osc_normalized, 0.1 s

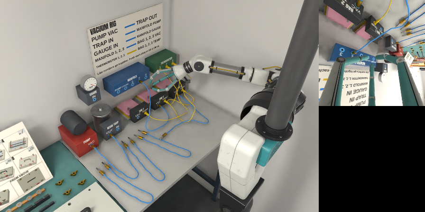R 689 -318 234, 66 51 -55, -39 86 33, 26, tips 0 -20 199, 17 10 200, -16 10 199. Base. Camera -149 555 1101, 51 -57 -64, -74 -67 0

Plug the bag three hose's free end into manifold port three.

[-0.072, 0.049, -0.041, -0.018, 0.019, 0.097, 0.71, 0.000, 0.000, 0.000, 0.000, 0.000, 0.000, 0.000, 0.000, 0.000, 0.000, 0.000, 0.000]
